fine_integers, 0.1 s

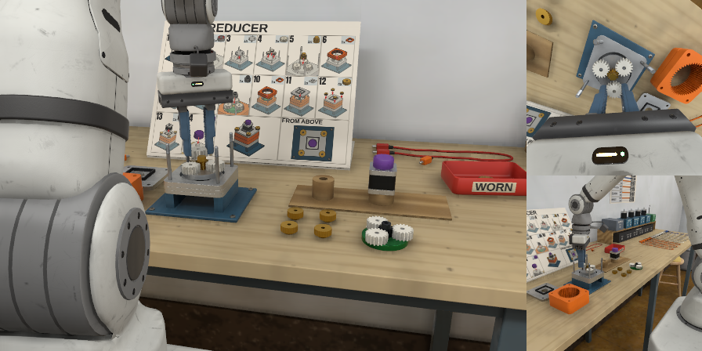R 520 60 89, 0 0 -100, -51 86 0, 25. Base. Camera -222 -220 334, 91 21 -35, 22 -97 -1
51982,6048,8911,8213,-30299,12,2513,0,0,0

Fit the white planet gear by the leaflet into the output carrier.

51923,5924,8889,8215,-30301,13,2164,8,0,0
